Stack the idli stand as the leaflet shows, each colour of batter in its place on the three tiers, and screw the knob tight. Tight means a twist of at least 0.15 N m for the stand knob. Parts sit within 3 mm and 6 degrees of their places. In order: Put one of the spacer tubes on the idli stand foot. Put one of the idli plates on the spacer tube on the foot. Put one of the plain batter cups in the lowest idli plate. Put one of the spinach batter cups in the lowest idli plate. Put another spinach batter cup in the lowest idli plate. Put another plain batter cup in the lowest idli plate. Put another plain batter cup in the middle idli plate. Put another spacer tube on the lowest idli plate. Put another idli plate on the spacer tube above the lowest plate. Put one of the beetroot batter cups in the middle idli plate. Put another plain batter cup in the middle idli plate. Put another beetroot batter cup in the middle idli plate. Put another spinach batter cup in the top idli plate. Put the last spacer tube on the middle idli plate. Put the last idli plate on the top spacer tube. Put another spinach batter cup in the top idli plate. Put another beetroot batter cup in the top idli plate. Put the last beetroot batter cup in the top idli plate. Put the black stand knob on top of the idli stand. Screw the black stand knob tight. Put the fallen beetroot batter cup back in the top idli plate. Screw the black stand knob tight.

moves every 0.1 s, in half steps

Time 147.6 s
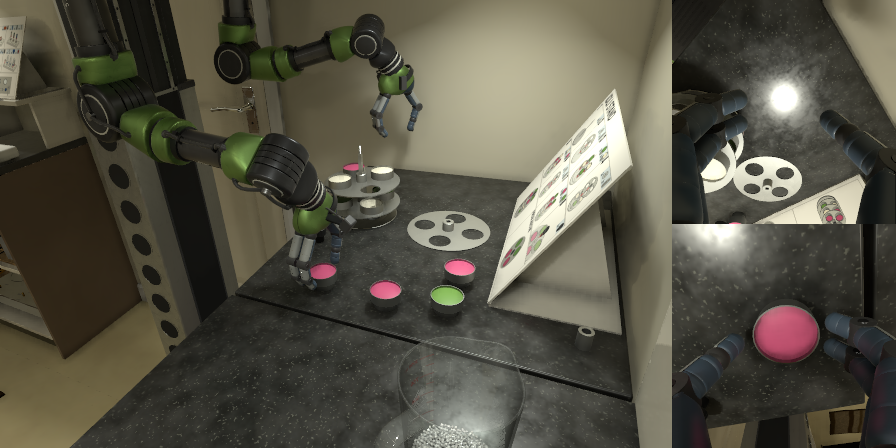C529 R484614419500600500442500419066t500458646i512541647m488541647e401541447 L532585528500600500595500533059t500539645i512463646m488462646e435540551

Rt500504500i500496500m500496500
Rt500505500i500495500m500495500
Rt500505500
Rt500505500i500495500m500495500
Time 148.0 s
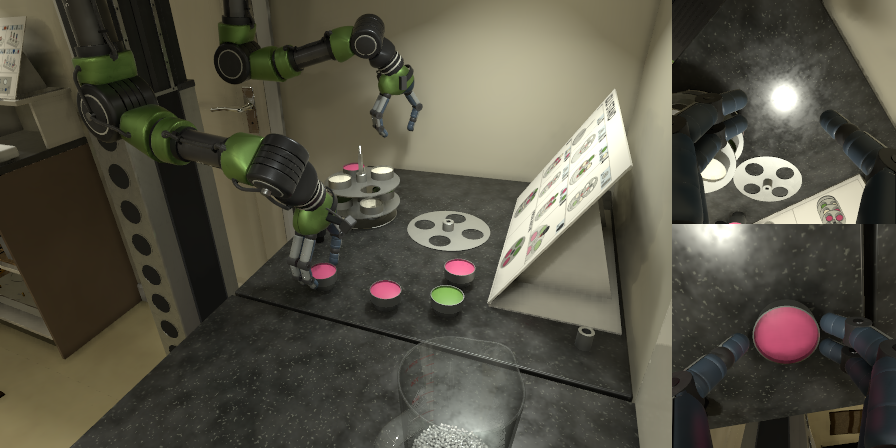C529 R484614419500600500442500419057t500462646i512537647m488537647e401541447 L532585528500600500595500533059t500539645i512463646m488462646e435540551

Rt500505500i500495500m500495500
Rt500505500i500495500m500495500
Rt500505500i500495500m500495500
Rt500505500i500494500m500494500
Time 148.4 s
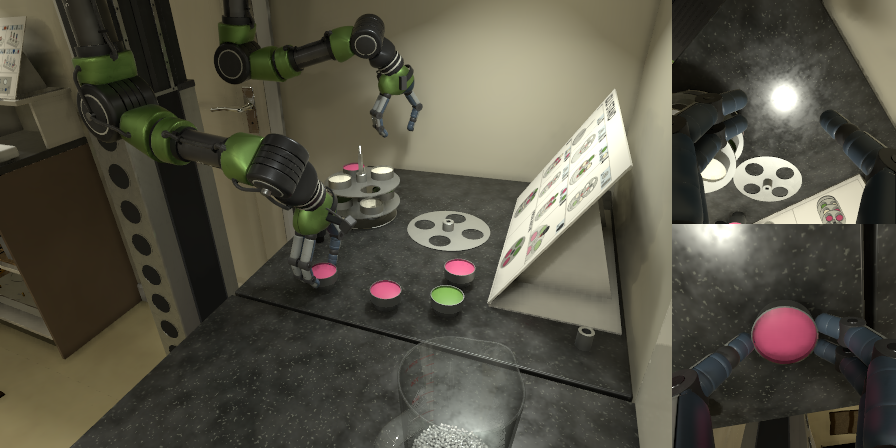C529 R484614419500600500442500419048t500467646i512533647m488531647e401541447 L532585528500600500595500533059t500539645i512463646m488462646e435540551

Rt500500499i500499500m500494500
Rt500501499i500499499m500499499
Rt500507499i500495499m500496499
Rt500513497i500491498m500493498
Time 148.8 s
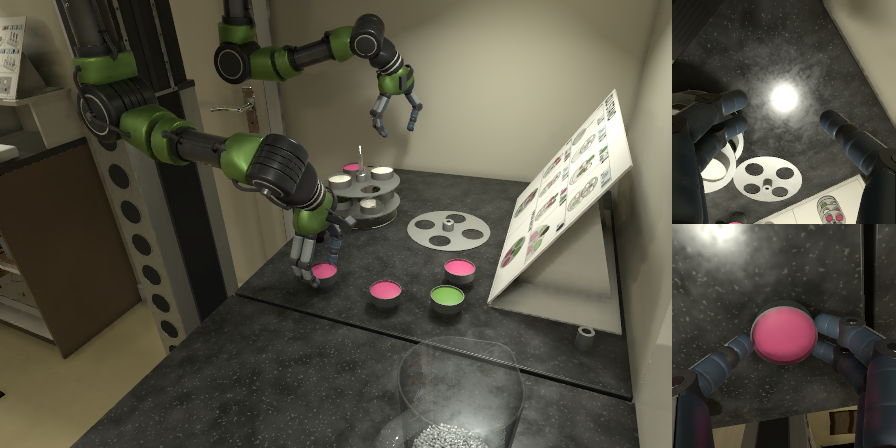C529 R484614419500600500442500419046t500468645i512533647m488530647e401541447 L532585528500600500595500533059t500539645i512463646m488462646e435540551

Rt500516497i500489498m500490498
Rt500514497i500488498
hold
R498492500m500489498
R498482498
